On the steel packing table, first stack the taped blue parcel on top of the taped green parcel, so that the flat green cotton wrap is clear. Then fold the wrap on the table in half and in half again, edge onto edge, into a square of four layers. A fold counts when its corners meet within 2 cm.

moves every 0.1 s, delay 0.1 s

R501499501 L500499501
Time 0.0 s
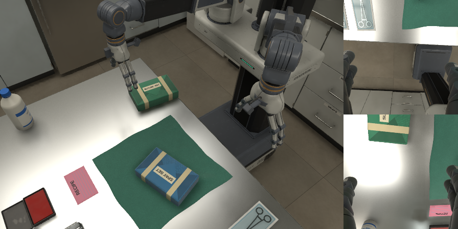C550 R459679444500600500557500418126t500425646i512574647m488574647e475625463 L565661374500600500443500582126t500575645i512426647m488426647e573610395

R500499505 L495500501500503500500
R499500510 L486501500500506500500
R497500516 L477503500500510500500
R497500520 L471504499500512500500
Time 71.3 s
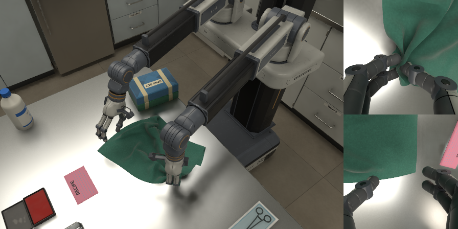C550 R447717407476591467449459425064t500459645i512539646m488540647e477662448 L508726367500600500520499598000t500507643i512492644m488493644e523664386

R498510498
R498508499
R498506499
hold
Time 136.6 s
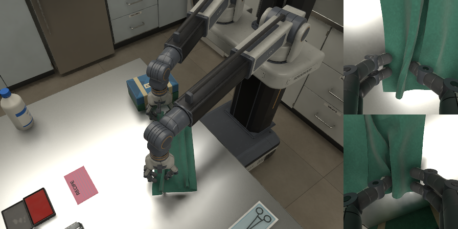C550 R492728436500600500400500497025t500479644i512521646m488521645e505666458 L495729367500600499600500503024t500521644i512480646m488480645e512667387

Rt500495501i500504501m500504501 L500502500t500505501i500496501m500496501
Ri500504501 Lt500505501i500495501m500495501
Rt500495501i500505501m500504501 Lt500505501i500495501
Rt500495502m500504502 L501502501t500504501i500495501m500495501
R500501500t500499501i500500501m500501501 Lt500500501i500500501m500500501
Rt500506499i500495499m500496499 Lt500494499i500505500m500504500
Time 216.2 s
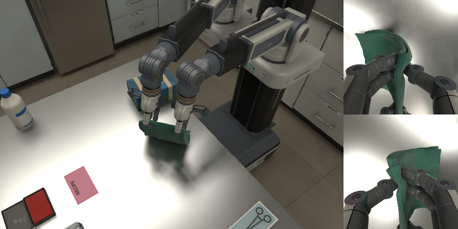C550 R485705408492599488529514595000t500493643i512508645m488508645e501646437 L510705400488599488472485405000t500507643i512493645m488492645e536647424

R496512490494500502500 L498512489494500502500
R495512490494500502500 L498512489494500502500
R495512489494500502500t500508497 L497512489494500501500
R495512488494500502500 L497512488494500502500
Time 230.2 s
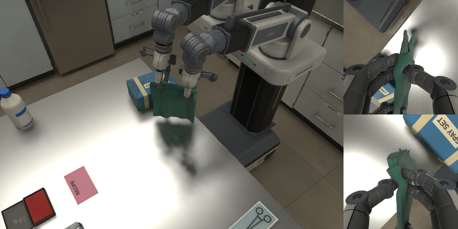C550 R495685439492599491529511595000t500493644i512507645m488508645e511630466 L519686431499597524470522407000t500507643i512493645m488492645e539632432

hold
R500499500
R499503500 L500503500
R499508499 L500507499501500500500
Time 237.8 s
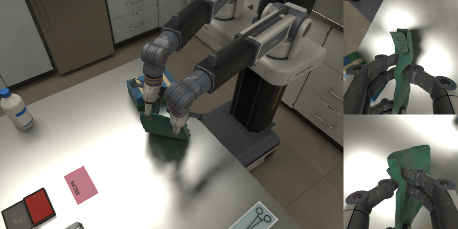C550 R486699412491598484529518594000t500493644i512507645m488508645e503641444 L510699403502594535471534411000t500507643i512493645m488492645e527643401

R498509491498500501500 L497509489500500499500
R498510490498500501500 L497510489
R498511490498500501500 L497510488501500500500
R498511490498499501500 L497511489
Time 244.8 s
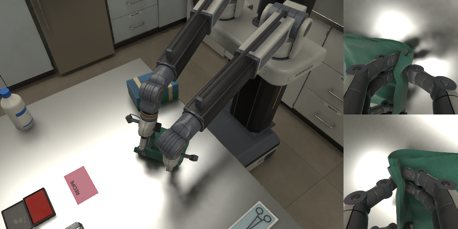C550 R480724393487595470527532591006t500489644i512511645m488511646e499665433 L505726385503594535471534411000t500507643i512493645m488492645e520667383

R500491499t500494501i500505501m500505501
R500489499t500489500i500511500m500511500
R500486499t500497500i500503500m500503500
R501485502t500490500i500511500m500511500
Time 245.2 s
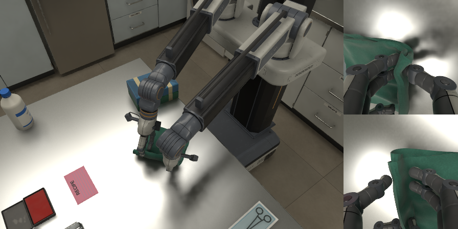C550 R480721392487595470527532591028t500477645i512521647m488521647e499662433 L505726385503594535471534411000t500507643i512493645m488492645e520667383

R502485504t500484500i500516500m500516500
R502487506
R501488506i500510500
R501489507
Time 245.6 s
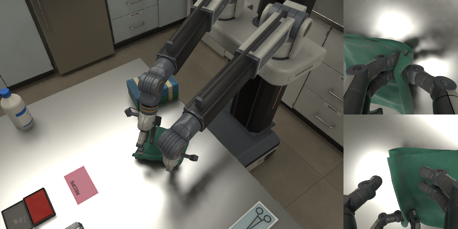C550 R481716394487595470527532591057t500462645i512536647m488536647e500658434 L505726385503594535471534411000t500507643i512493645m488492645e520667383

R502488508m500502500
R503487509501499498500
R504486510502499497500
R504488512502498496500
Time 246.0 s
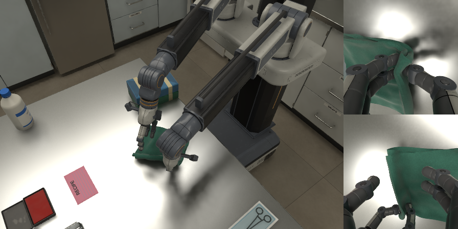C550 R481711397488595471527531591061t500460645i512538647m488538647e500654436 L505726385503594535471534411000t500507643i512493645m488492645e520667383

R505491514503498495500
R506493516504498495500
R507494518504498495500
R508495520504497494500
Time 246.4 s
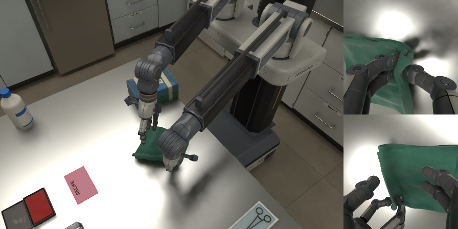C550 R483708402495597475527525593061t500460645i512538647m488539647e498650439 L505726385503594535471534411000t500507643i512493645m488492645e520667383

R509495521505497493500
R510495522505497493500
R512496522505497493500
R513497520506497493500
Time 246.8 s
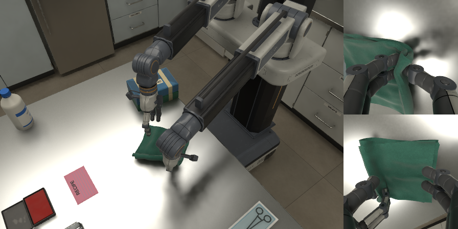C550 R487707411505598481524517595061t500460645i512538647m488539647e497648443 L505726385503594535471534411000t500507643i512493645m488492645e520667383

R514498517506498493500
R516499514506498493500
R518500513505497493500
R520503512505497493500
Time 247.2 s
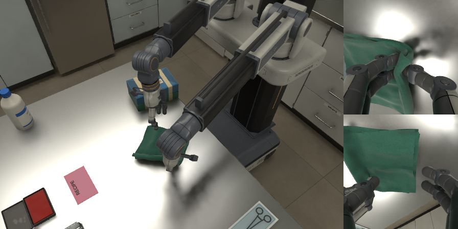C550 R493706417515598490523507597061t500460645i512538647m488539647e497648445 L505726385503594535471534411000t500507643i512493645m488492645e520667383

R522505511505497493500
R523507509505497493500
R523508507505497493500
R523508506505498493500
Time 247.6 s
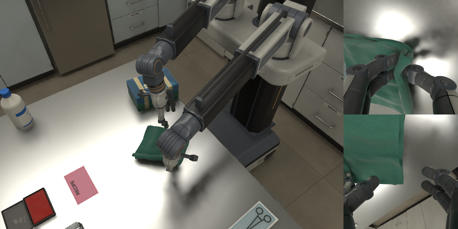C550 R502709421524597497519498598061t500460645i512538647m488539647e499650445 L505726385503594535471534411000t500507643i512493645m488492645e520667383

R522508505504498494500
R521508503504498495500
R520508501503498495500
R520507500502498496500
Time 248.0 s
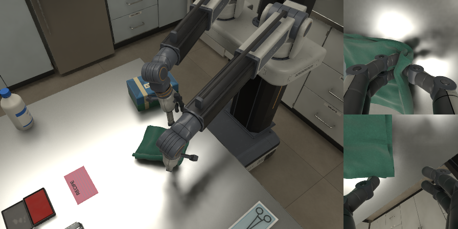C550 R511713422532595504515491598061t500460645i512538647m488539647e502655443 L505726385503594535471534411000t500507643i512493645m488492645e520667383

R521507500502499498500
R520508499501500499500
R518508499
R514508498
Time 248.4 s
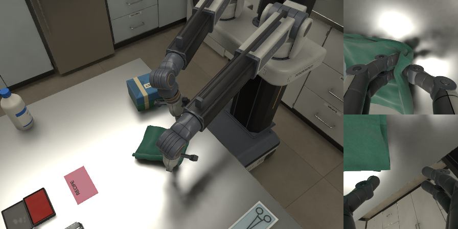C550 R519717422535594506514488598061t500460645i512538647m488539647e507659441 L505726385503594535471534411000t500507643i512493645m488492645e520667383

R511508498
R507509497
R504509496
R501508497
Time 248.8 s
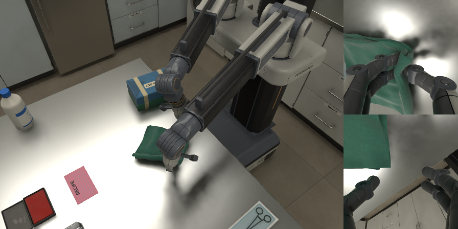C550 R523721421535593506514488598061t500460645i512538647m488539647e511662440 L505726385503594535471534411000t500507643i512493645m488492645e520667383

R499507498
R499504500
hold
hold
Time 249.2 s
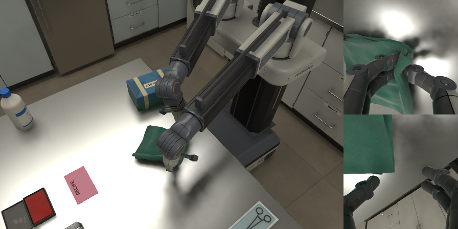C550 R522724419535593506514488598061t500460645i512538647m488539647e511665439 L505726385503594535471534411000t500507643i512493645m488492645e520667383

hold
R501501501
R501503501
R501505501
R501505501
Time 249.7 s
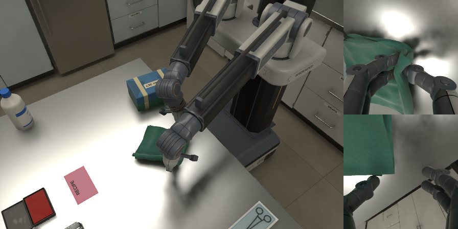C550 R523725419535593506514489598061t500460645i512538647m488539647e511666439 L505726385503594535471534411000t500507643i512493645m488492645e520667383

R501504502
R501502502
hold
hold
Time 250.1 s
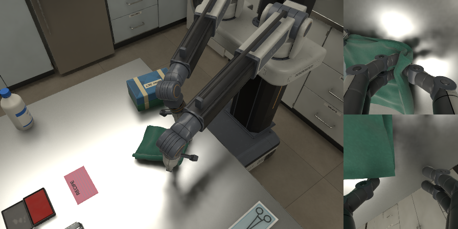C550 R523727420535593506514489598061t500460645i512538647m488539647e511667439 L505726385503594535471534411000t500507643i512493645m488492645e520667383

hold
hold
hold
hold
R501498501
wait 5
R501500501
hold
R501500501
hold
